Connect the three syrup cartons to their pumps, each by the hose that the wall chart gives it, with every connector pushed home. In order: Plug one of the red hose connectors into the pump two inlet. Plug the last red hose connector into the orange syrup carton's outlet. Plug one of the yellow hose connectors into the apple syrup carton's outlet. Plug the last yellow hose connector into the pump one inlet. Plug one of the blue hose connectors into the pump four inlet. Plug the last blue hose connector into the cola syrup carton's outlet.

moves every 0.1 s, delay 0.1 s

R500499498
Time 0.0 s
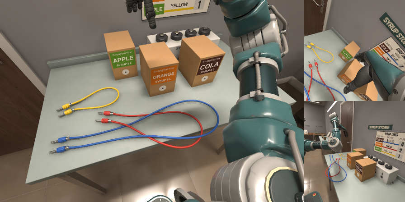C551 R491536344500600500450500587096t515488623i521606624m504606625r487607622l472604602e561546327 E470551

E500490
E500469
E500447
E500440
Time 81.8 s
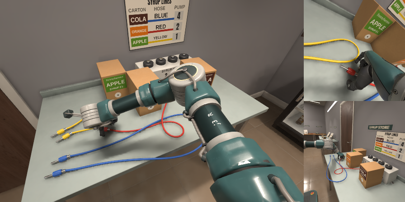C541 R444636353491600501508500600034t516512616i516579610m506543574r490540566l478539559e524558327 E476540

R499502495t501510491i501491498
R499503495t501509497i500496500
R499506496t500503500i500499500
R499507498t500504498i501493497m500500499r500500499l501500499
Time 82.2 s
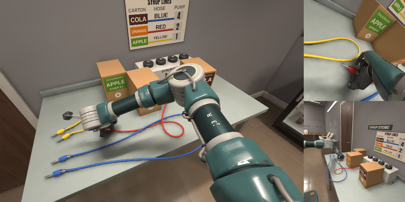C541 R443638351491600501508500600020t517522607i517572608m506543574r490540566l478539559e523559327 E476540

R499508499t500498499i501497499m500501500r500500501l501500500
R499508498t500502499i500498500r500500501
R499506498i500499501m500500501r500500501
R500504499t501509498i501492497m500500498r500500497l500501498
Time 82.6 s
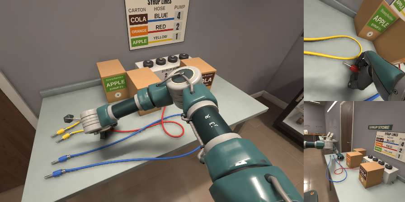C541 R443641351491600501508500600018t516523606i517569607m506544573r490540566l479539559e522561327 E476540

Rt501513496i502488495m500500497l500500497
R500502499t500500501i499503501m500500502r499500500l500500501
Rt500495502m500500503r500500502l500500502
Rt500492503i498510504m500500505l500500502
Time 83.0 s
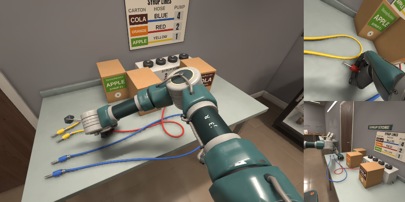C541 R443641352491600501508500600012t517528606i517566607m506543572r490540565l479539559e522561327 E476540

Rt500499501i500498501
Rt501503500m500500501
hold
Rt501505500i501495500
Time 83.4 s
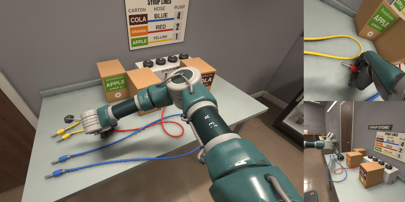C541 R443641352491600501508500600011t517528606i518565608m506543575r490540566l479539559e522561327 E476540

Ri501495500
hold
Rt500502500i500495500
Rt500501499i500497499
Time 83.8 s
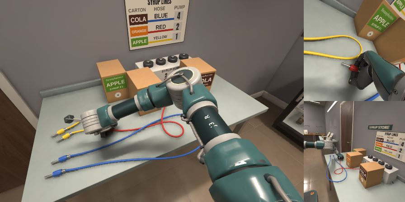C541 R443641352491600501508500600006t518530606i518561608m506543574r490540566l479539559e522561327 E476540

Rt501510495i502490494m500500497r500500498l500500498
Rt502519490i504483489r500500497
Rt502521489i504481488m500500497l501500497
R500499498t502521489i504480488m500500497r500500497
